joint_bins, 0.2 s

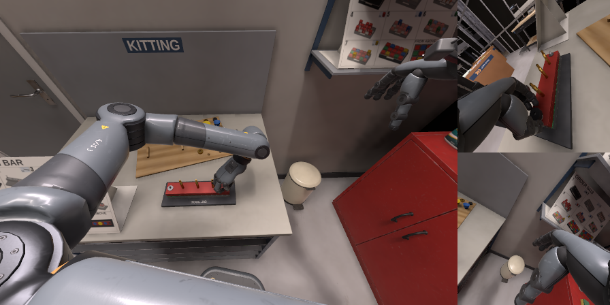R joints 53 105 -31 130 88 -70 50, 521 -295 1266, 0 0 -100, 100 0 0, 96, tips 17 -13 122, 29 106 123, 6 107 125, -18 107 121. L joints 74 34 -87 97 101 -103 -141, 438 82 929, 0 1 -100, 77 -64 -1, 29, tips 16 -23 123, 25 -68 124, 6 -69 124, -13 -41 58. Torso joints 749. Base. Head 10 50. Camera 126 13 1500, 63 11 -77, 17 -98 0

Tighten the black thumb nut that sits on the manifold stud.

128 128 128 128 128 128 128 255 128 128 128 128 128 128 128 128 128 128 128 128 120 137 140 121 147 142 170 82 129 128 129 128 128 128 128 128 128 128 128 131 128 128 128 128 128 128
